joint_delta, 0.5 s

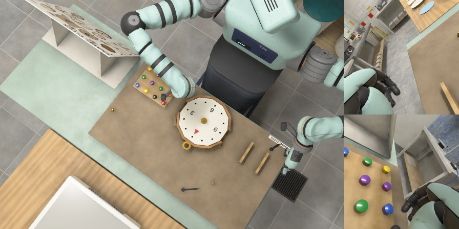R joints 95 58 -85 120 -125 139 -23, 368 -207 47, 0 1 -100, -62 -78 -1, 14, tips 14 21 91, 14 58 91, 6 37 62. L joints 129 108 -114 141 -138 85 -123, 421 332 142, 0 0 -100, -94 -33 0, 24, tips 14 -14 90, 13 -65 92, 5 -36 62. Torso joints 196. Base. Camera 753 43 1289, -21 -13 -97, -57 82 1

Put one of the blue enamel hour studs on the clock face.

R496535483514490490482501t500500500i500499500m500500500 L499498499500499500501501t500500500i500500500m500500500 B500500500
